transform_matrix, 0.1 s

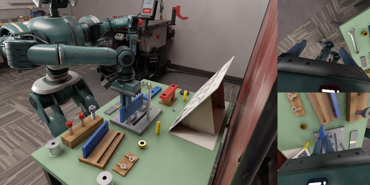R 548 -114 134, 0 0 -100, -100 -1 0, 12. L 210 430 181, 0 0 -100, 71 -71 0, 110. Base. Camera 897 -572 522, -47 74 -49, 84 54 1
right matrix: 0.008 -1.000 -0.003 0.548 -1.000 -0.008 -0.001 -0.114 0.001 0.003 -1.000 0.134; gripper: 0.012
left matrix: 0.707 0.708 0.002 0.210 0.708 -0.707 -0.003 0.430 -0.001 0.003 -1.000 0.181; gripper: 0.110
base: 0.000 0.000 0.000

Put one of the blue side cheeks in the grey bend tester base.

right matrix: 0.004 -1.000 -0.001 0.547 -1.000 -0.004 0.005 -0.104 -0.005 0.001 -1.000 0.136; gripper: 0.000
left matrix: 0.706 0.708 0.003 0.210 0.708 -0.706 -0.003 0.430 0.000 0.004 -1.000 0.181
